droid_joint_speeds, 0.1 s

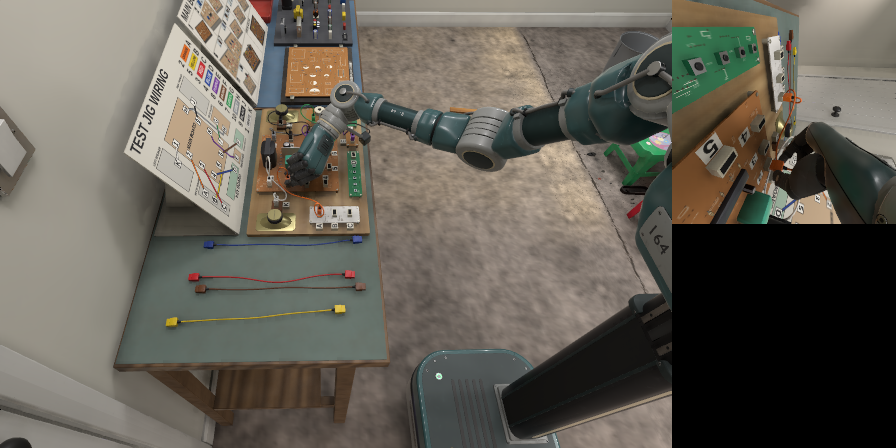R joints 17 33 20 54 -96 78 27, 562 -431 831, 78 3 -62, -2 100 3, 3, tips 15 34 124, 16 60 125, 6 45 63, -10 42 56, -22 42 51. Torso joints 778. Base. Camera 478 207 1550, -3 -57 -82, -100 3 1

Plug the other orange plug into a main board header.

[0.05, 0.01, -0.02, -0.09, 0.00, 0.00, -0.05, 1.00, 0.000, 0.000, 0.000, 0.000, 0.000, 0.000, 0.000, 0.000, 0.000, 0.000, 0.000, 0.000, 0.000, 0.000, 0.000, 0.000, 0.000, 0.000, 0.00]
